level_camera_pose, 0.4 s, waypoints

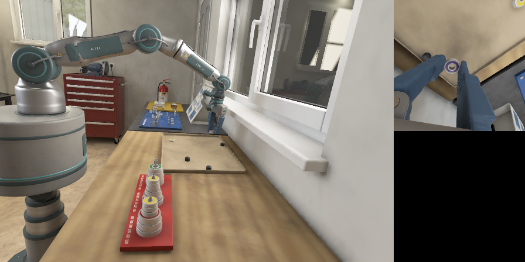R 97 285 1063, -9 99 11, -68 -14 72, 30. Base. Camera 1156, 2 27 96, 100 -9 0
R524571516491599511432486572030 B500500500

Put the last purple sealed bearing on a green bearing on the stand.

R509566481492599512447485584000
